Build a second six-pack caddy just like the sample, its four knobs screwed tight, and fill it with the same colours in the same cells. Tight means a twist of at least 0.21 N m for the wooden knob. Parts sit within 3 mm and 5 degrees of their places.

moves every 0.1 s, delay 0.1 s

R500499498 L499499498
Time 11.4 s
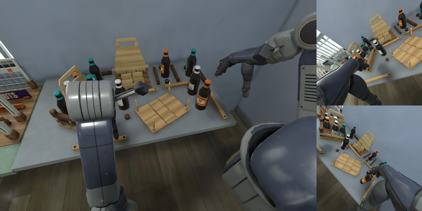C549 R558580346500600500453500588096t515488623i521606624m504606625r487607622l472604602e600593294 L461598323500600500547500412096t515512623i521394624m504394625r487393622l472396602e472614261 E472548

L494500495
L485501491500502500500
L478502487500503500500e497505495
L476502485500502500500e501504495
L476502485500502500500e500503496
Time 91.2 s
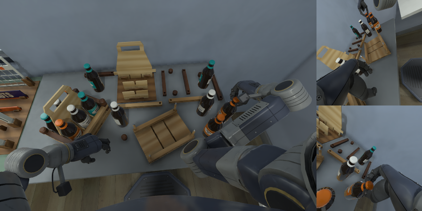C560 R581637335500600500490500599018t515530624i524562625m506564625r490543556l478542551e531624275 L443650283500600499425500434041t515481624i524425625m506426625r490460566l479461559e398592196 E494560

hold
R501501499t501517494i498491497m500491496
Rt500505499i499497499m500497499
Rt500499500i500501500m500501500
Rt500498500i500503500m500503500
Rt500497500i500504500m500504500
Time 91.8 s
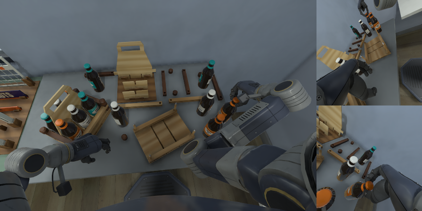C560 R581637336500600500490500599021t514528624i524563625m506565625r490543556l478542551e532624275 L443650284500600499425500434041t515481624i524425625m506426625r490460566l479461559e398592196 E494560

Rt500496500i500505500m500505500r500500501
Rt501487500i500513500m500512500r500499502l500498504
Rt501487499i500513500r500498506l500499503
Rt501491500r500499504l501498506
Rt500497500r500498506l501499504
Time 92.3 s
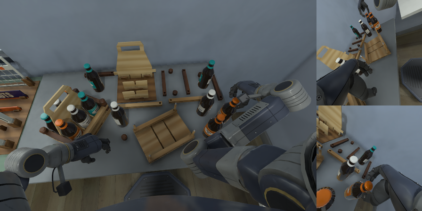C560 R581638336500600500490500599045t515517624i524575625m507577625r490542559l478540554e531624275 L443650284500600499425500434041t515481624i524425625m506426625r490460566l479461559e398592196 E494560

Rr500499505l501499504
Rt500501500r500499503l500500502
Rr500500502l500500502
hold
hold
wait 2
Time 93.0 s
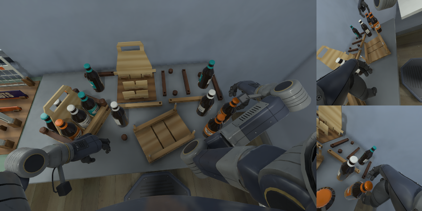C560 R581638336500600500490500599050t515514624i524579625m507579625r490540566l479539560e531624275 L443650284500600499425500434041t515481624i524425625m506426625r490460566l479461559e398592196 E494560

R500500498
hold
hold
R501498499
R501489499
R501480500
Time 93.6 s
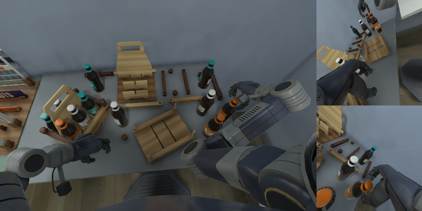C560 R581637335500600500490500599050t515514624i524579625m507579625r490540566l479539560e531624276 L443650284500600499425500434041t515481625i524425625m506426625r490460566l479461559e398592196 E494560

R501476500
R501476500
R500476500
R500478499500501500500
R500487499
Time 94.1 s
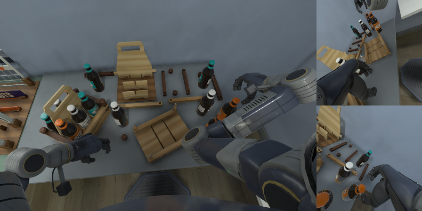C560 R581625336500600500490500599050t515514624i524579625m507579625r490540566l479539560e532620285 L443650283500600499425500434041t515481624i524425625m506426625r490460566l479461559e398592196 E494560

hold
hold
R501500499
B501500500
B509500500
B522500500
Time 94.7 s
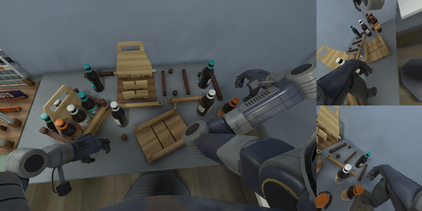C560 R581622336500600500491500600050t515514624i524579625m507579625r490540566l479539560e533619289 L443650284500600499425500434041t515481624i524425625m506426625r490460566l479461559e398592197 E494560

B534500500
B539500500
B537500500
B527500499
hold
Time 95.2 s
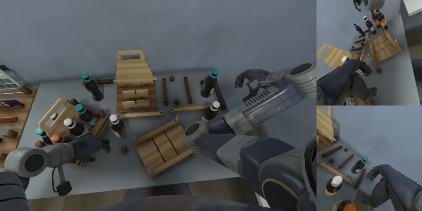C561 R581623335500600500491500600050t515514624i524579625m507579625r490540566l479539560e533618287 L443650283500600499425499434041t515481624i524425625m506426625r490460566l479461559e398592195 E494560

hold
hold
hold
hold
hold
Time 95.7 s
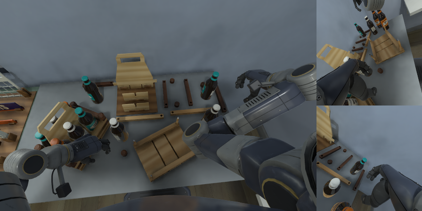C560 R581622336500600501491499600050t515514624i524579625m507579625r490540566l479539560e533619290 L443649284500600500425500434041t515481624i524425625m506426625r490460566l479461559e398592198 E494560

hold
hold
hold
hold
R493500503500495500500t500504500i500496500m500497500
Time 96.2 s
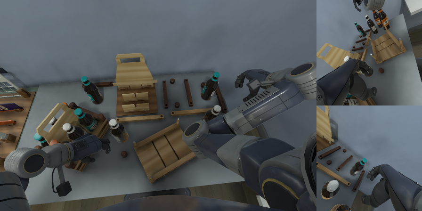C560 R581622336500600500491500600050t515514624i524579625m507579625r490540566l479539560e533619288 L443650283500600499425500434041t515481624i524425625m506426625r490460566l479461559e398592196 E494560

R485500508500491499500t500505500i500495500m500496500
R482500510501489499500t500505500i500495500m500496500
R482500509501488499500t500502500i500499500m500499500
R482499509501488499500t501510498i499496499m500496499r500500498l500500498
R482499509501488499500t500502500i500499500m500499500r499500500l500500499
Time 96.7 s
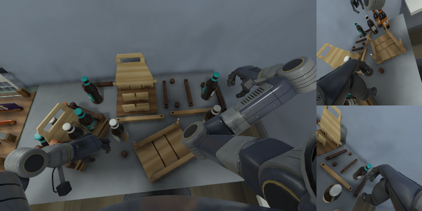C560 R573622340501600501475499597041t515519624i524574625m506575625r490540566l479539560e532619287 L443650283500600499425500434041t515481624i524425625m506426625r490460566l479461559e398592196 E494560

R481500510500487499500t500510498i500494499m500495499r500500498l500500498
R480500511500487500500t499496501i500501501m500500501r500500501l500500501
R479499512501486500500
R477499512501486499500
R476500511501485499500e493496503
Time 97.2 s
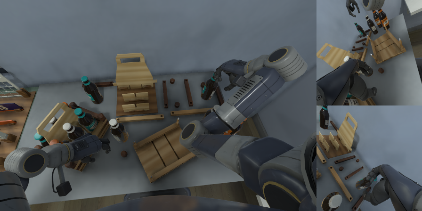C560 R562622346502600502452499588035t515523624i523572625m506572625r490540565l478539559e531618288 L443650283500600499425500434041t515481624i524425625m506426625r490460566l479461559e398592196 E494560

R474500511501484499500
R472500513501484499500
R472501514501483499500
R473505513502483499500
R473509512502483499500
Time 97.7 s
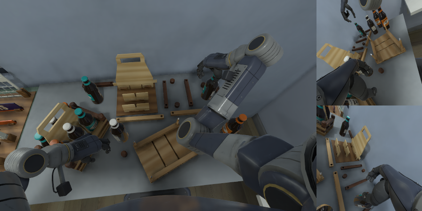C560 R546623355504600505425500567038t515520624i523573626m506573625r490540566l478539559e528616290 L443650283500600499425500434041t515481624i524425625m506426625r490460566l479461559e398592196 E494560

R473513512502482500500
R473516512502482500500
R474518510502482500500
R475519509502482500500e497498501
R475519510502483500500e496496503
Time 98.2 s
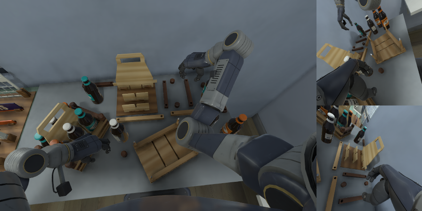C560 R531632362503600509407500538038t515520624i523573626m506573625r490540566l478539559e527615290 L443650283500600499425500434041t515481624i524425625m506426625r490460566l479461559e398592196 E494560

R475518511502484500500
R475516511502484500500
R476516511502484500500
R479517510502484500500
R483518508502486500500
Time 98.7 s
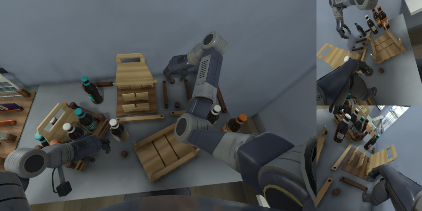C560 R518641368501599512400500510038t515520624i523573626m506573625r490540566l478539559e526613294 L443650283500600499425500434041t515481624i524425625m506426625r490460566l479461559e398592196 E494560

R487520506502491500500
R491524504
R495527502
R498527502500500500500
R498526501
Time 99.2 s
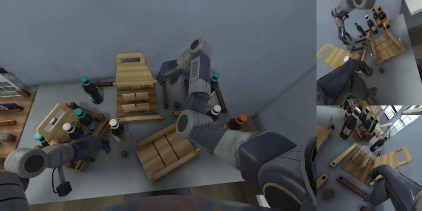C560 R511655371499599514400500496038t515520624i523573626m506573625r490540566l478539559e528612295 L443650283500600499425500434041t515481624i524425625m506426625r490460566l479461559e398592196 E494560

R497525501
R497525501
R498522501
R499513500
hold
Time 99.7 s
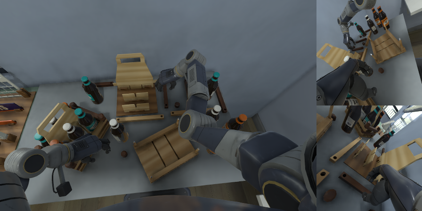C560 R509668372499599513400500495038t515520624i523573626m506573625r490540566l478539559e530612296 L443650283500600499425500434041t515481624i524425625m506426625r490460566l479461559e398592196 E494560

hold
hold
hold
R500502499
R500504500
R501505500
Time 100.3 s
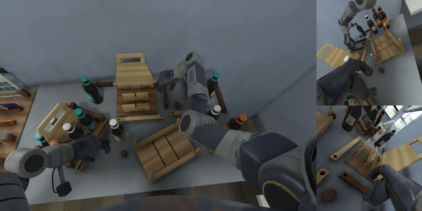C560 R509670373499599514400500495038t515520624i523573626m506573625r490540566l478539559e530612296 L443650283500600499425500434041t515481624i524425625m506426625r490460566l479461559e398592196 E494560

R501505499
R501505499
R501505500
R500505500
R500505499
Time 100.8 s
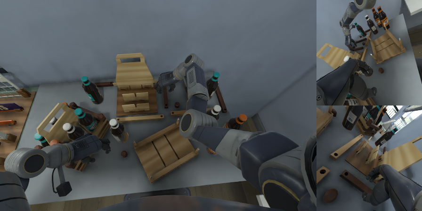C560 R509673373499599513400500495038t515520624i523573626m506573625r490540566l478539559e531612296 L443650283500600499425500434041t515481624i524425625m506426625r490460566l479461559e398592196 E494560

R501505499
R501505499
R501504499
R501505499
R501505499
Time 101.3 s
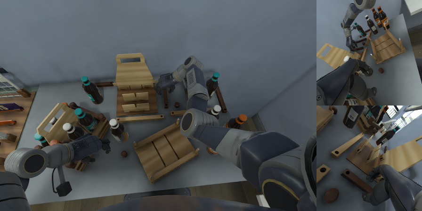C560 R509675373499599514400500495038t515520624i523573626m506573625r490540566l478539559e531612296 L443650283500600499425500434041t515481624i524425625m506426625r490460566l479461559e398592196 E494560

R500505500
R500505500
R501504499501500500500
R502502499
hold
